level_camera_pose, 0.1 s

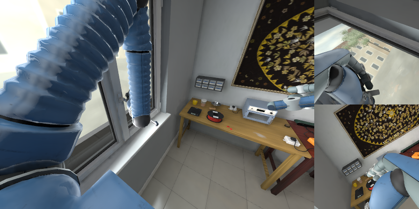R 425 149 305, -43 47 77, 87 -2 50, 154, tips 26 -17 196, 37 167 198, 7 168 200, -22 168 194. L -186 360 670, -56 54 63, -13 69 -71, 11, tips 26 -48 201, 40 -88 196, 11 -83 196, -18 -69 90. Camera 1627, 0 49 87, 100 0 0
R606537326457547577587498550154t500500500i500500500m500500500r500500500 L453590418444554563487569429011t500500500i500500500m500500500r500500500

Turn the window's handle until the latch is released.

L456583421449546573495583444000t503462488m499502499
